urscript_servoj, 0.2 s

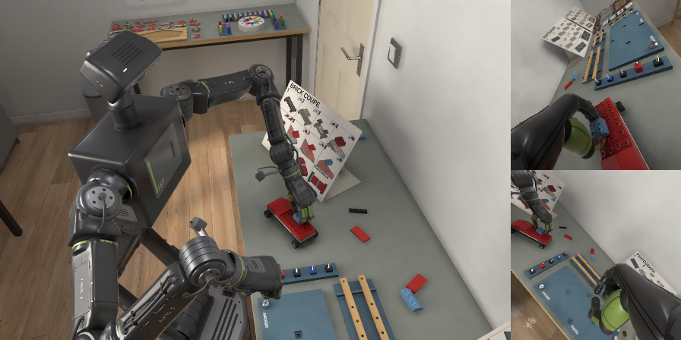R joints 53 59 -22 114 85 -92 2, 440 -272 325, 0 0 -100, 77 64 0, 0, tips 17 37 106, 18 57 108, 6 43 74, -10 40 66, -22 39 60. L joints 79 57 -108 116 44 -36 43, 441 160 76, 3 -1 -100, -79 62 -3, 25, tips 14 -27 123, 22 -67 125, 6 -68 125, -10 -43 56, -22 -42 51. Torso joints 466. Base. Camera 585 -675 1061, -24 70 -68, 96 28 -5
servoj([0.9296, 1.0283, -0.3803, 1.9823, 1.4749, -1.6097, 0.0290]) # right
rq_move(255) # right
set_thumb([0.017, 0.037, 0.106]) # right
set_index([0.018, 0.057, 0.108]) # right
set_middle([0.006, 0.043, 0.074]) # right
set_ring([-0.010, 0.040, 0.066]) # right
set_little([-0.022, 0.039, 0.060]) # right
servoj([1.3814, 0.9862, -1.8904, 2.0181, 0.7656, -0.6282, 0.7574]) # left
rq_move(189) # left
set_thumb([0.014, -0.027, 0.123]) # left
set_index([0.022, -0.067, 0.125]) # left
set_middle([0.006, -0.068, 0.125]) # left
set_ring([-0.010, -0.043, 0.056]) # left
set_little([-0.022, -0.042, 0.051]) # left
set_torso([0.466])
set_base([0.000, 0.000, 0.0000])

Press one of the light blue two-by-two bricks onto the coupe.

servoj([0.9304, 1.0297, -0.3788, 1.9840, 1.4769, -1.6107, 0.0303]) # right
rq_move(254) # right
set_thumb([0.018, 0.036, 0.107]) # right
set_middle([0.006, 0.043, 0.075]) # right
set_little([-0.021, 0.039, 0.059]) # right
servoj([1.3771, 0.9922, -1.8844, 2.0248, 0.7587, -0.6281, 0.7589]) # left
rq_move(228) # left
set_thumb([0.020, -0.069, 0.103]) # left
set_index([0.020, -0.044, 0.116]) # left
set_middle([0.005, -0.046, 0.115]) # left
set_ring([-0.010, -0.043, 0.055]) # left
